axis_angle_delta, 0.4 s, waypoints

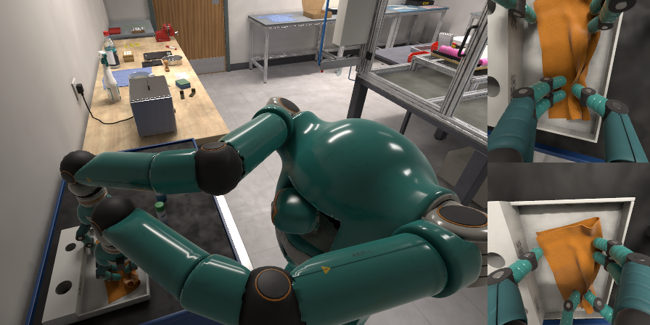R 512 -271 23, 0 0 -100, -98 21 1, 73, tips 0 -47 145, 12 43 146, -12 43 146. L 512 -170 26, 12 -29 -95, -97 15 -17, 7, tips 0 13 144, 12 -12 147, -12 -11 146. Base. Camera 472 309 619, -42 -69 -60, -85 53 -1

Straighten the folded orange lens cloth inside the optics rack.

right position: -0.2 0.1 -0.2; gripper: 3.8; thumb: 0.0 2.1 -0.1; index: 0.0 -1.6 -0.1; middle: 0.0 -1.6 -0.1
left position: 0.1 0.0 -0.3; rotation: 0.77 -0.62 0.16 0.1; gripper: 1.0; thumb: 0.0 0.2 0.1; index: 0.0 0.0 -0.1; middle: 0.0 0.0 0.0
base: 0.0 0.0 0.0
